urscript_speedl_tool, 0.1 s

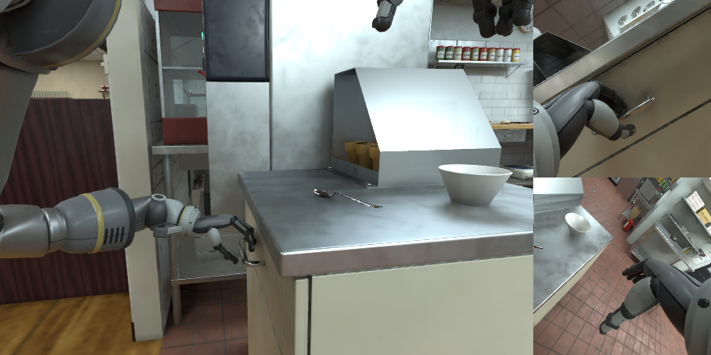R 139 -73 274, 0 100 0, 98 0 18, 81, tips 13 -10 103, 18 89 104, 3 89 105, -11 90 102, -24 88 86. L -53 280 620, 59 79 -16, -81 57 -14, 29, tips 13 -18 105, 18 -60 105, 3 -60 105, -10 -61 102, -23 -63 92. Camera 1028, 0 19 98, 100 1 0

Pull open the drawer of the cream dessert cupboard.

speedl(in_tool([0.000, 0.000, 0.000, 0.00, 0.00, 0.00]), a=5) # right
rq_move(0) # right
set_thumb([0.000, 0.000, 0.000]) # right
set_index([0.000, 0.000, 0.000]) # right
set_middle([0.000, 0.000, 0.000]) # right
set_ring([0.000, 0.000, 0.000]) # right
set_little([0.000, 0.000, 0.000]) # right
speedl(in_tool([0.004, -0.004, 0.008, 0.00, 0.00, 0.00]), a=5) # left
rq_move(163) # left
set_thumb([0.000, 0.000, 0.000]) # left
set_index([0.000, 0.000, 0.000]) # left
set_middle([0.000, 0.000, 0.000]) # left
set_ring([0.000, 0.000, 0.000]) # left
set_little([0.000, 0.000, 0.000]) # left
